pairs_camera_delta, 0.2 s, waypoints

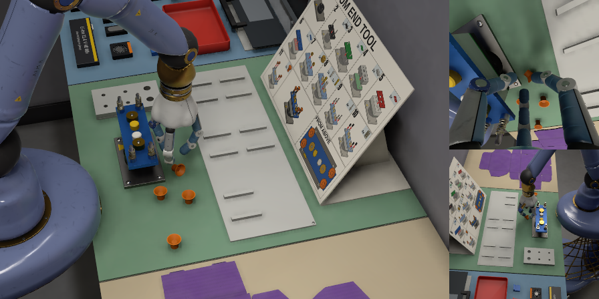R -104 2 1507, -8 74 67, 77 47 -43, 27, tips 0 -22 147, 19 11 147, -18 11 147. Base. Camera 1092, 0 -73 -69

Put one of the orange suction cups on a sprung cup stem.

position x=+1 y=+7 z=+8 rotation rx=-0.5 ry=+4.2 rz=+4.1 grip=-1 thumb thumb_x=+0 thumb_y=+0 thumb_z=+0 index index_x=+0 index_y=+0 index_z=+0 middle middle_x=+1 middle_y=-1 middle_z=+0 | base forward=+0 left=+0 turn_left=+0.0
